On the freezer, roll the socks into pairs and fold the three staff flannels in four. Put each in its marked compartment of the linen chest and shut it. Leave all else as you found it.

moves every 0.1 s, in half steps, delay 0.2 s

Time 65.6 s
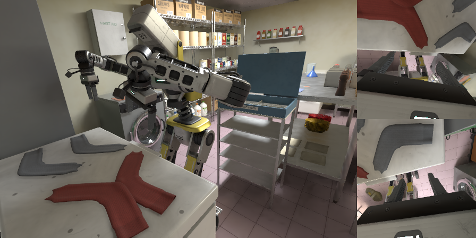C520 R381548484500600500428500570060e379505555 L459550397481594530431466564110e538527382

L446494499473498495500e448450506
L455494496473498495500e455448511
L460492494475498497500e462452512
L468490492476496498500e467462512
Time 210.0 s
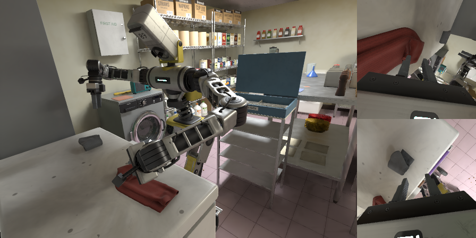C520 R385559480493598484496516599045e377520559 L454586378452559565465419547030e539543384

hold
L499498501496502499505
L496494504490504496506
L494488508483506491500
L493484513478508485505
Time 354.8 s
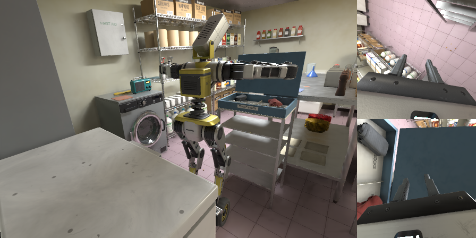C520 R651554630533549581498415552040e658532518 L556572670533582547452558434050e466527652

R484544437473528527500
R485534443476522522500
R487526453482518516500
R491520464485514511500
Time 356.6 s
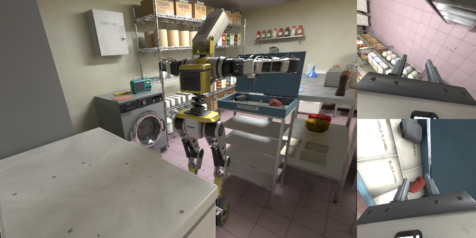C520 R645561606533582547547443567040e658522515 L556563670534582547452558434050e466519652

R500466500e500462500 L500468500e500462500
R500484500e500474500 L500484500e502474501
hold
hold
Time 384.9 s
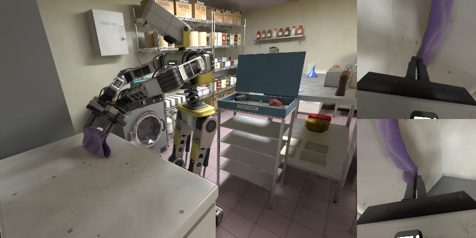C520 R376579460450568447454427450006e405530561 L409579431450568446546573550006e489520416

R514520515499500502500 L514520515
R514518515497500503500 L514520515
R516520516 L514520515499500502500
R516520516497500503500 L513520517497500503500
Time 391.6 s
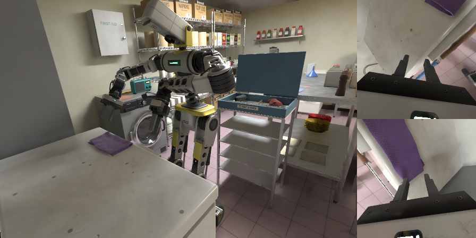C520 R394577475469579447433442454040e395527574 L470576427471582450518556581040e541521409

B500500536
R499500502 B500500518
R498500503 L499500502
L496500502
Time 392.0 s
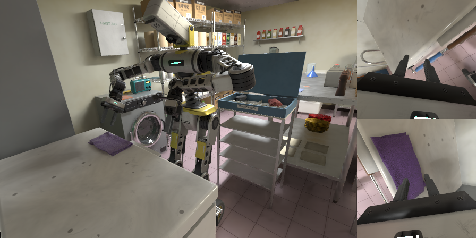C520 R401577462475579444439442446040e391527562 L482576423477582447509556582040e554521413

hold
hold
hold
hold
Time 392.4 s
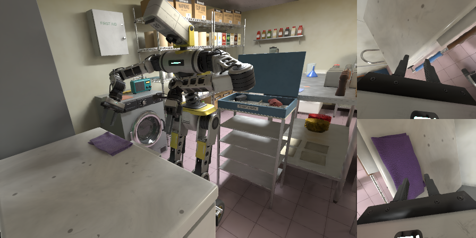C520 R401577462475579444438442447040e391527561 L482576423477582447509556582040e554521413

hold
E509498
E527492
E541488
E540488
hold
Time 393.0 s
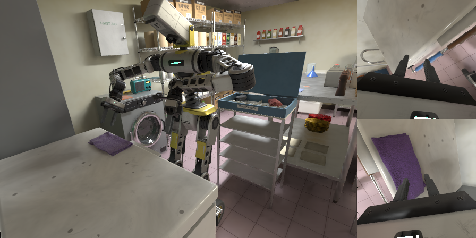C520 R401577462475579444439442447040e391527561 L482576423477582447509556582040e554521413

hold
hold
hold
hold
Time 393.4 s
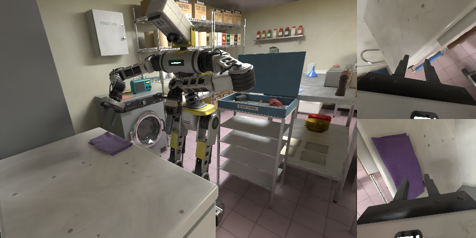C520 R401577462475579444439442447040e391527561 L482576423477582447509556582040e554521413

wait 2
R501500499500504497500
R501500499502510496500
R504502496505520490500
R505502493506526486500
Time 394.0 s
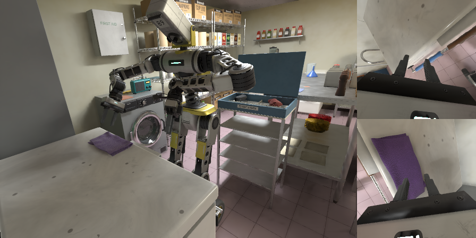C520 R401577462475579444437443448040e391527561 L482576423477582447509556582040e554521413

R508504491505530485500
R508504491505532485500
R510506491507532483500
R511506488508530485500
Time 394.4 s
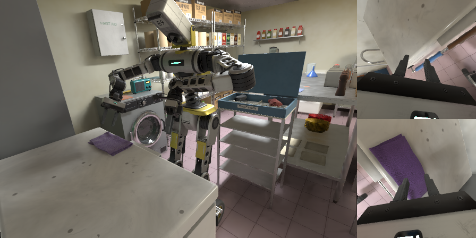C520 R402577461473584453422452460040e392529555 L482576423477582447509556582040e554521413

R511508485508530485500
R511506485505530485500
R514508485505530485500
R514508482505530485504
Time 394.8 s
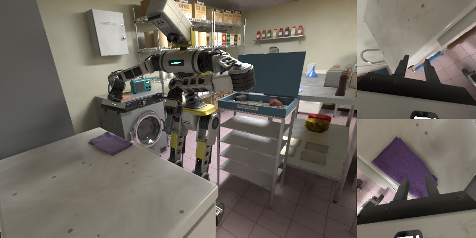C520 R405579458473589464410464477040e393531546 L482576423477582447509556582040e554521413

R515508481507530483500
R514508482508530485497
R515510481506530486500
R517510480505530485500
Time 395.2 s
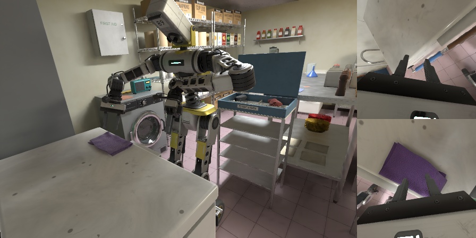C520 R408581454477594474403476497043e396533538 L482576423477582447509556582040e554521413

R518512478505530485500
R517512477505530485500e519500461
R517512477507530483500
R515510478506532486500
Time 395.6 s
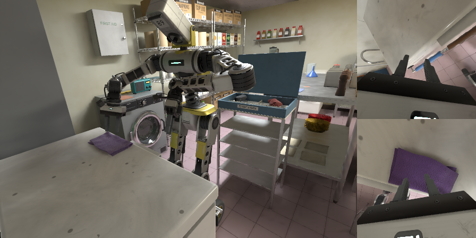C520 R411583450483597482403486519041e401535530 L482576423477582447509556582040e554521413

R518514478509532489500
R518516476509530492500
R519518473509532495500
R519522470511532498500
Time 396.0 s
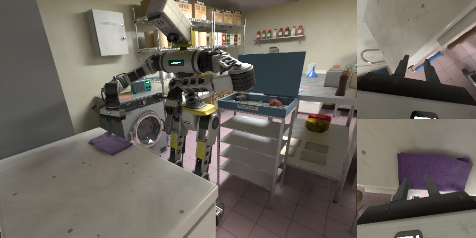C520 R415586445490599492409494541041e406535521 L482576423477582447509556582040e554521413

R523528466513532499500
R525530467513530499500
R518524476510522499500
R511514485506514500500
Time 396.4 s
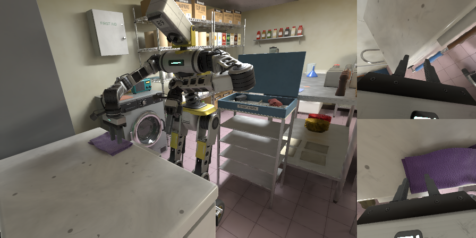C520 R419591438491600503421491561041e416535510 L482576423477582447509556582040e554521413

hold
hold
hold
R500506500500500500504
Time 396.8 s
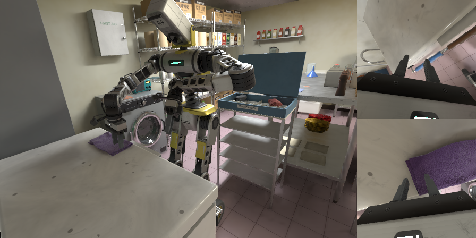C520 R422594435492599508427489568041e424534503 L482576423477582447509556582040e554521413

R500510500
R499514501
R498518504499500499500
R498520504
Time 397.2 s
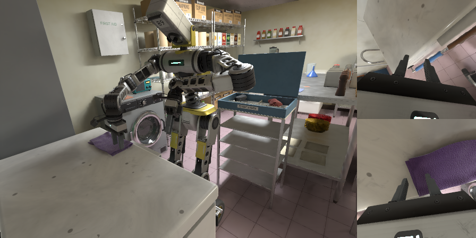C520 R421595435492599508427488568045e424535503 L482576423477582447509556582040e554521413

R498518504
R497516503
R497512503
hold
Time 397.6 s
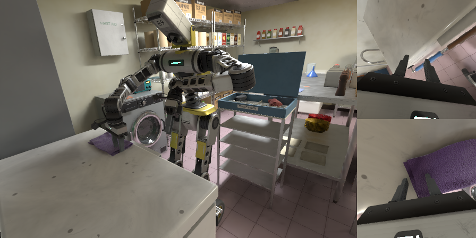C520 R421599436492599507427489568045e424537504 L482576423477582447509556582040e554521413

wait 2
R500502500
R500504500
R500504500
R500504500
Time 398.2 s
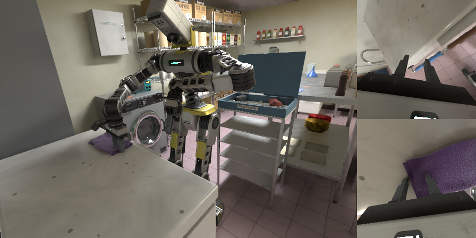C520 R421600436492599507427489568045e424537504 L482576423477582447509556582040e554521413

R500504500
R500506500
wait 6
R499506501500500500496
R497506503501500501500
R494506505503500503500
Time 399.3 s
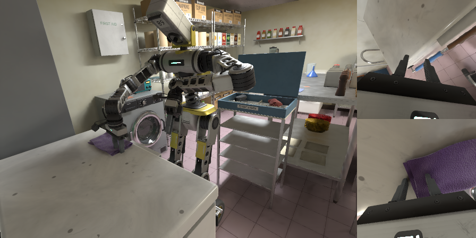C520 R421601436492599507427489568045e424537504 L482576423477582447509556582040e554521413

R494506505503500503496
R493506507504500504500
R493506507504500504496
R491506508505502506500
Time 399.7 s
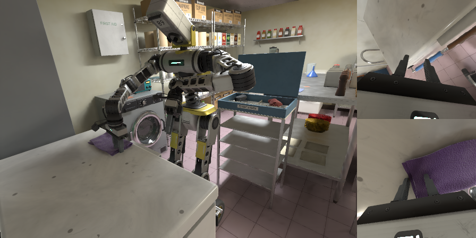C520 R420601437490599509427487567039e425537503 L482576423477582447509556582040e554521413

R491506508505502506496
R491506508505500506500
R493506507505500503496
hold
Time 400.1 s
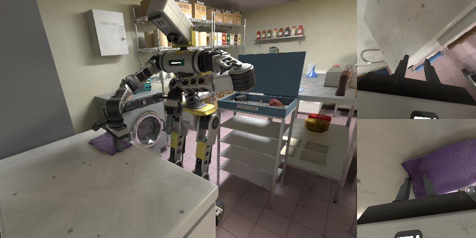C520 R420600437487599511428483567033e426537503 L482576423477582447509556582040e554521413

R494506505501500501496
hold
R496506504501502501497
hold
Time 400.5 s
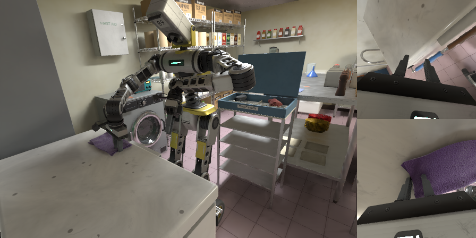C520 R419600437486598512428482567027e426537502 L482576423477582447509556582040e554521413

R497506503
R496506504500500500494
R494506505
R496504504500500500494
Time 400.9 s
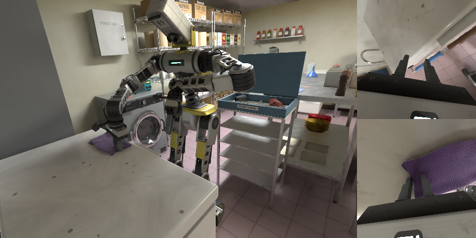C520 R419601438486598513428481567019e426537502 L482576423477582447509556582040e554521413

R494504505
R496506504500500500495
R494506505
R496506504500500500496
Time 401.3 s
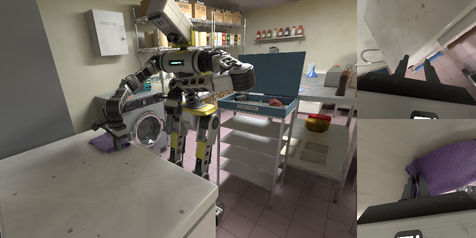C520 R418600438486598512428481567013e425537503 L482576423477582447509556582040e554521413

hold
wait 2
R498506504501500499496
hold
hold
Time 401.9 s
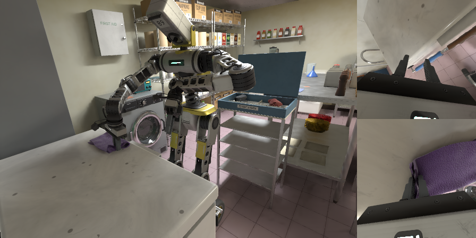C520 R418600439486598512428481567012e424537504 L482576423477582447509556582040e554521413

R499506501
R499506501500502500497
R499506501500502500497
R499506501500500500497
hold
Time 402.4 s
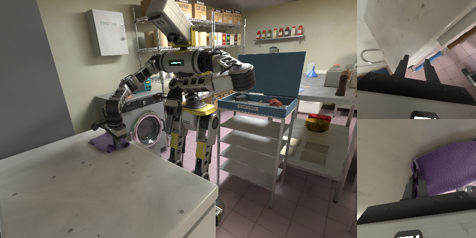C520 R418600439486598512428481567010e424537504 L482576423477582447509556582040e554521413

hold
R499506501500500500497
R500500500499500499500
R499498501497500497500
R497490500496502493497
R497478500492502488500
R497470500488500487500
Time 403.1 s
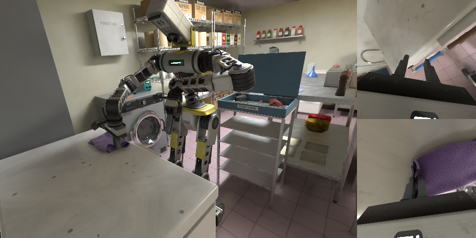C520 R418600439486598511428482567009e423537504 L482576423477582447509556582040e554521413

R496470501487500485500
R496470504485500484497
R493472507485500484500
R487474512484500482504
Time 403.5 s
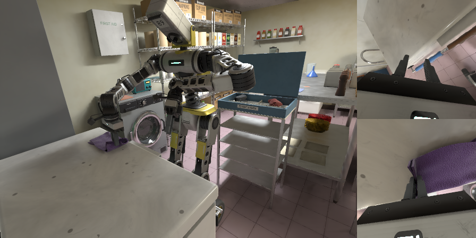C520 R417594439496600504427494568007e417537509 L482576423477582447509556582040e554521413

R481472514483500481500
R481474517483500481500
R482480519484500482500
R481484517485500484500
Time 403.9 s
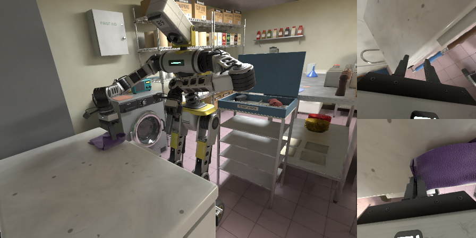C520 R414588441509599492428512568006e410539518 L482576423477582447509556582040e554521413

R479488519485500484500
R479490519485500484500
R479492519487500485500
R478492520487500485500
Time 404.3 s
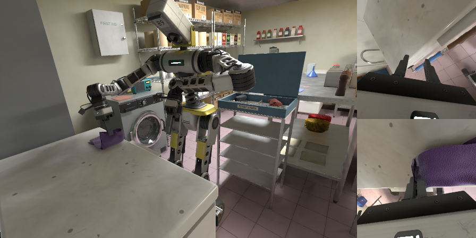C520 R410584445521596480430529565006e405541527 L482576423477582447509556582040e554521413

R477494523487500485500
R476494524487500485500
R476496524487500485500
R476496521487500485500
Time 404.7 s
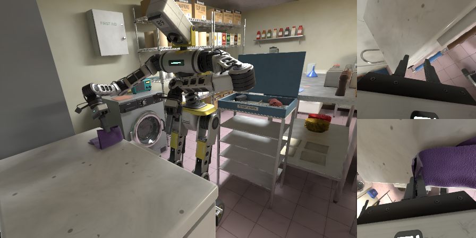C520 R405582450532590471434543562006e402543536 L482576423477582447509556582040e554521413

R479500521488500487500
R479502521489500488500
R479506521489500488500e496504528
R476510521489500488500
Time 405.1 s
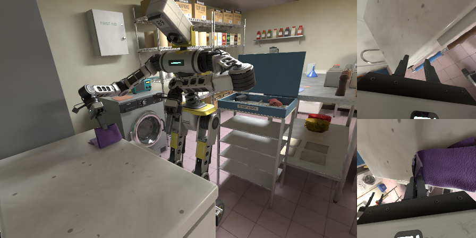C520 R400581455541583462439555557006e401545543 L482576423477582447509556582040e554521413

R478512520488500489500
R481510517489500491500
R488508513495500494500
R493504507497500497500
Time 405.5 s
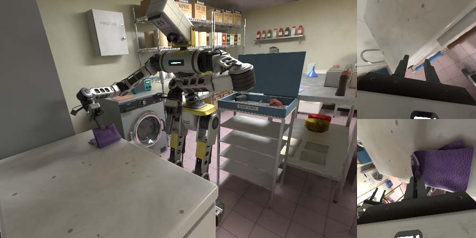C520 R395583459547576456444565552006e400547549 L482576423477582447509556582040e554521413

hold
hold
hold
hold
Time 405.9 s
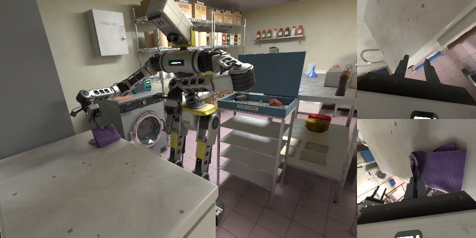C520 R394584461550573454446568550006e401548550 L482576423477582447509556582040e554521413

R497502503499500499500
R491504505
R485506510497500497500
R484508515496500496500
R485510516496500496500
R484510515499500496500
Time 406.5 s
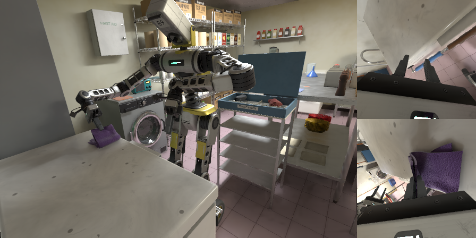C520 R392585462550572453447569549006e400548551 L482576423477582447509556582040e554521413

R485510513499500496500
R487512512496500496500
R486514515
R488514513497500497500
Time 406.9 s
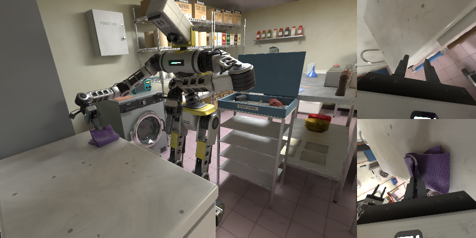C520 R389587466553570452449572548006e401548552 L482576423477582447509556582040e554521413

R488516511
R488516511
R488518511
R488518511499500499500
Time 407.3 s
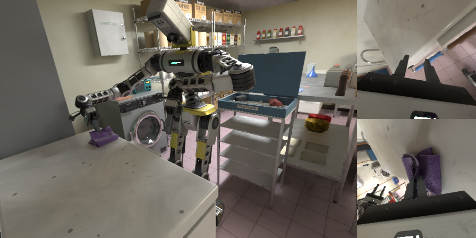C520 R386590469554568450451574546006e401549552 L482576423477582447509556582040e554521413

R491516508
R494512505
R497506503
R499502501
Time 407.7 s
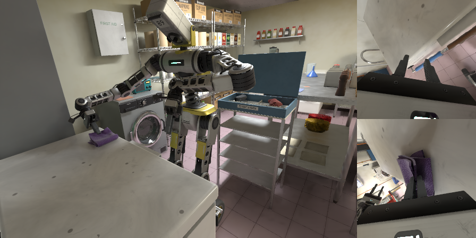C520 R383594471555567450451574546006e401549552 L482576423477582447509556582040e554521413

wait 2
R499502501
R497506503
R497506503
R497506503499502501500
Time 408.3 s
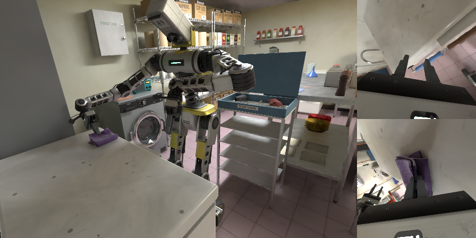C520 R383595471555567450451574546006e401549552 L482576423477582447509556582040e554521413

R497504503
hold
hold
hold
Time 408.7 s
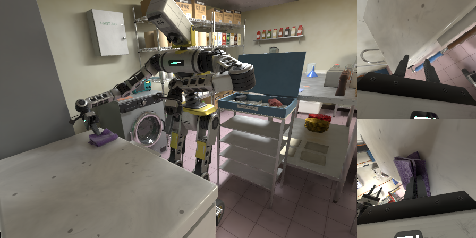C520 R382596472554567449451574546006e402550552 L482576423477582447509556582040e554521413

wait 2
R503498497500500500515
R506498495500500500510
R506496495
R504496496500498500504
R501494499
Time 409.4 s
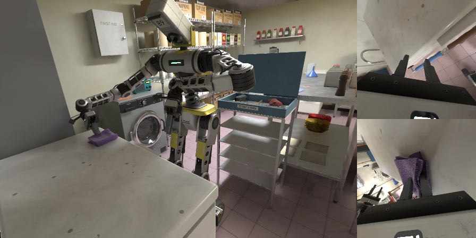C520 R383596471554567449451574546016e402550552 L482576423477582447509556582040e554521413

R500492500
R497490503
R494486505
R490484509
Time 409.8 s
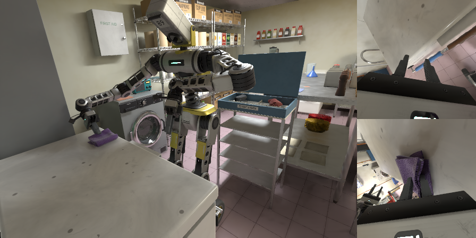C520 R383595471554567449451574546020e401550552 L482576423477582447509556582040e554521413

R487482512
R484480515
R484482515
R490490509
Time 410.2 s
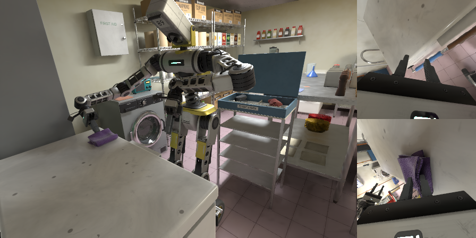C520 R381592473554567449451574546020e400548553 L482576423477582447509556582040e554521413

hold
hold
R501496504500500503505
R502492509501498507506
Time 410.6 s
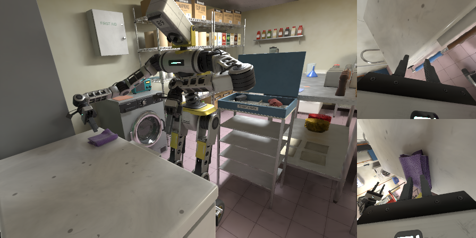C520 R379589475554567449451574546020e400547554 L482576423477582447509556582040e554521413

R503488519501496516500
R506484524500492521504
R508480525501492523500
R510478526503492524505e493484546
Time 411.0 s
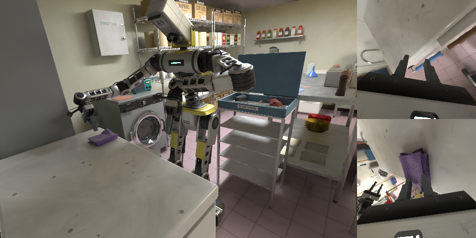C520 R379587477551571450446571545026e399547558 L482576423477582447509556582040e554521413

R510478526501492526500e493480546
R508480525501490526504
R510480523500490524500
R509478522502492523500
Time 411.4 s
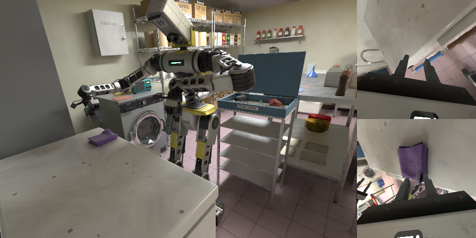C520 R381583483539580454431558542035e398544569 L482576423477582447509556582040e554521413

R505484517502494517500
R502490511501496510500
R500498506500498506500
R499498501500500503504
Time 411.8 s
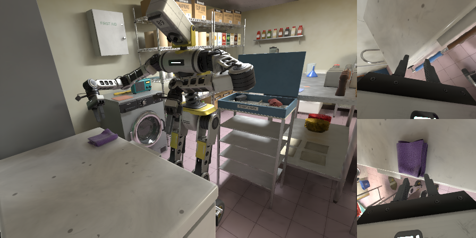C520 R383579487528586457420546538039e398540576 L482576423477582447509556582040e554521413

hold
R500500500501500499497
hold
hold
